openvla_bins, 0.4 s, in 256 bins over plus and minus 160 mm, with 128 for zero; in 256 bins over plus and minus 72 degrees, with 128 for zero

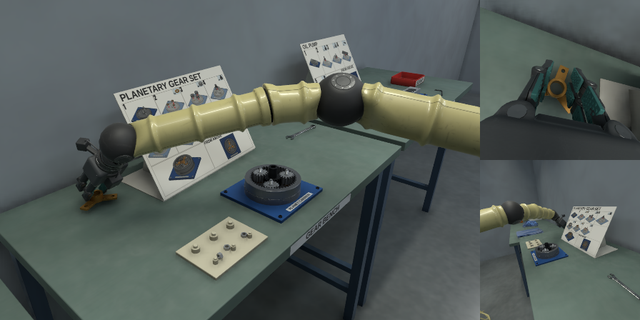R -379 68 956, -54 45 71, 62 -35 70, 35. Base. Camera 530, 0 -90 -44

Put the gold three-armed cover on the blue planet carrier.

150 108 89 128 128 128 0 128 128 128
